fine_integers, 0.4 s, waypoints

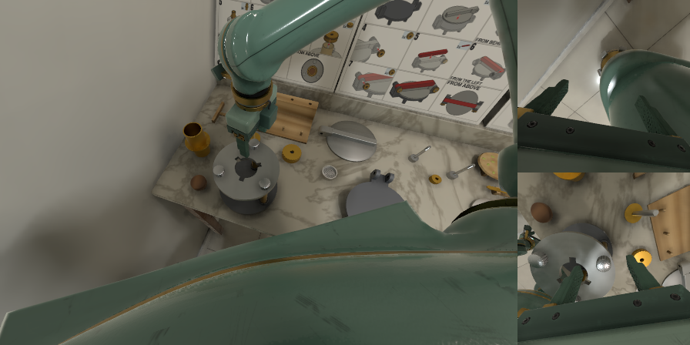R 391 -75 974, 0 0 -100, 71 -71 0, 72. L 118 235 468, 0 0 -100, 0 -100 0, 110. Base. Head -15 64. Camera 127 -16 1351, 42 -11 -90, -26 -97 0
39134,-7475,97433,-28992,-12052,15,7162,11848,23468,46820,-31416,-9,23,11000,0,0,0,-2607,11157

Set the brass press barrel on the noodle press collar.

48167,4760,99215,-28797,-12514,-35,7162,11847,23466,46819,-31417,-6,22,11000,20,-5,3,-2607,11142
